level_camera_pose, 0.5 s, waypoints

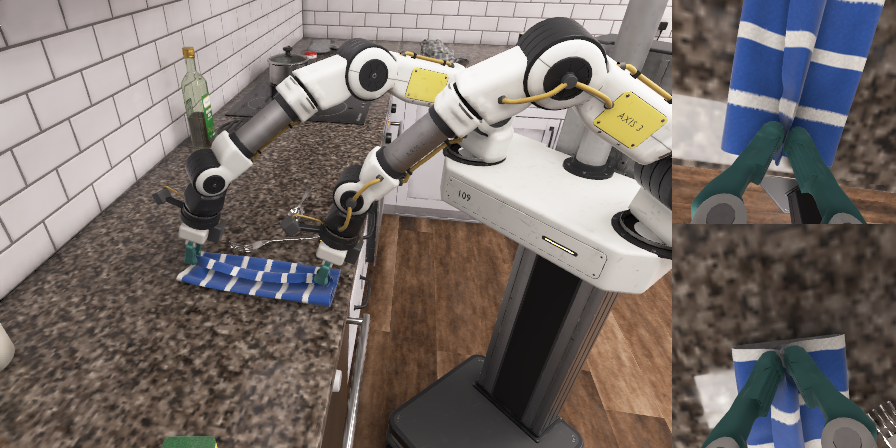R -276 522 662, -32 95 4, 11 0 99, 2. L -21 521 605, -28 96 7, 23 0 97, 2. Camera 557, 0 56 83, 100 0 0
R431631416468595504511500599002 L495630401472596507523500597002

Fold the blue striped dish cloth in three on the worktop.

R431632416470595504511500599001 L495632402472596506523500597001
